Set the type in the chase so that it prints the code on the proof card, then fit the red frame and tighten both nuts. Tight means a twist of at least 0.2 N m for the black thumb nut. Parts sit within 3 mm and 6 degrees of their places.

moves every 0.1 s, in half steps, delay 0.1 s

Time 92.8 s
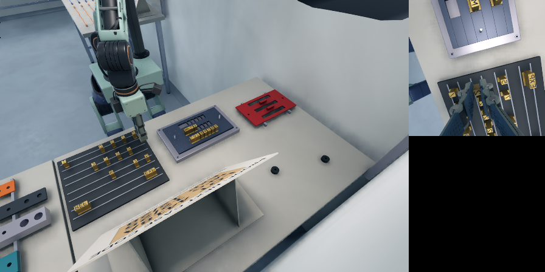C550 R446636370500600500554500416014e435514440

R586488537
R595496540
R599500542
R599500542
R595500542e538514524
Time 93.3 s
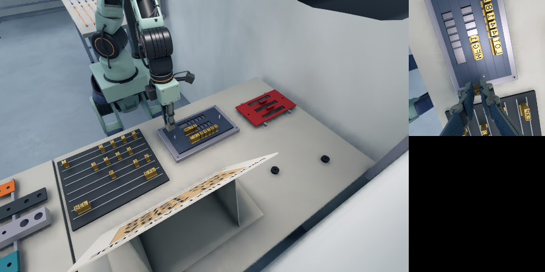C550 R471633381499600500554500416014e439514446

R591502538
R580502533
R564504526500500498500
R543508519
R527510512
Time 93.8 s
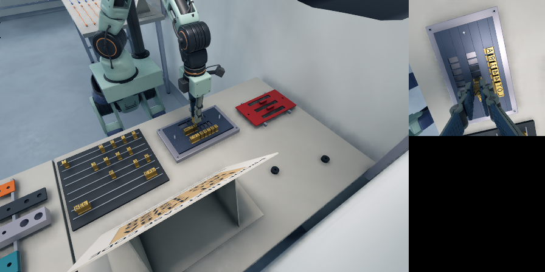C550 R493634389499600500554500416014e449519451

R514508505
hold
hold
hold
hold
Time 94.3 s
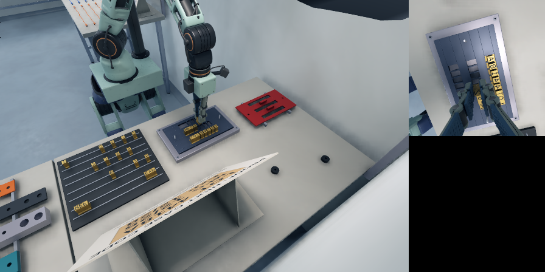C550 R495635390500600500554500416014e451520451

R498510502
R498522502
R500526502
R500526500
R500522500
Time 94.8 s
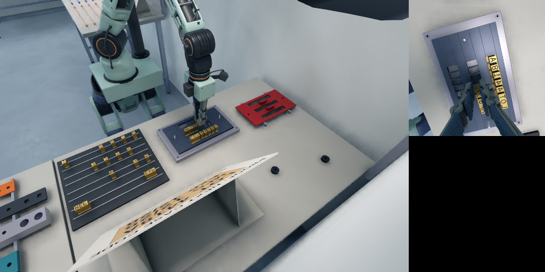C550 R495640391500600500554500416014e453521451

R500518500
R500514500
R500510500
R500506500
R500504500500500500515
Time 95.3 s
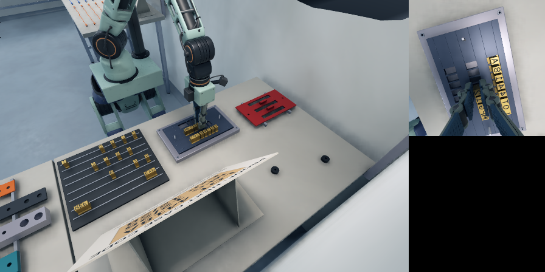C550 R495644391500600500554500416014e455522450

hold
hold
hold
R500496500
R498480500
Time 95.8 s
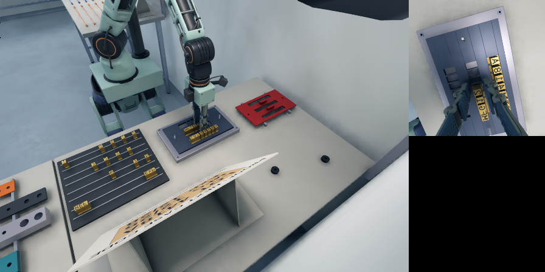C550 R495644391500600500554500416029e456523450

R494466500
R478466497
R455476493
R429488486
R409496484
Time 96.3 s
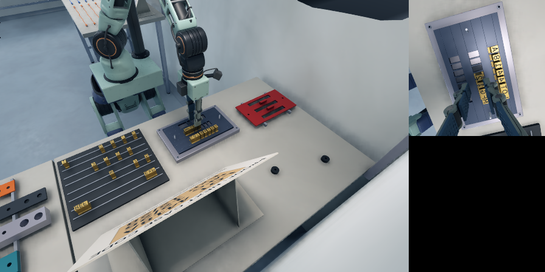C550 R488637390500600500554500416029e449519451

R395500485
R393502483
R393502483
R393502483
R395502483
